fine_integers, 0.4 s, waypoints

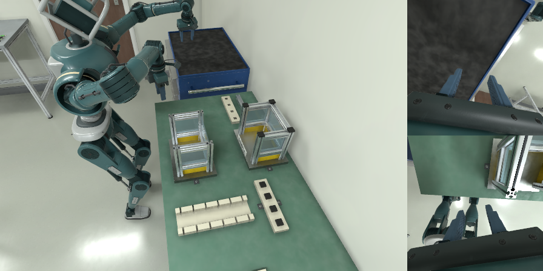R 333 -126 255, -1 0 -100, 34 -94 0, 43. L 499 410 265, -4 25 -97, -98 -21 -1, 54. Base. Camera 401 -970 857, 10 68 -73, 99 -14 0
33297,-12638,25453,-30925,-5406,157,4265,49872,40951,26497,-22973,18627,2900,5387,0,0,0

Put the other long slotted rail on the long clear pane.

33289,-12627,25463,-30926,-5403,148,4265,50537,40739,26494,-22458,19082,2931,4987,0,0,0
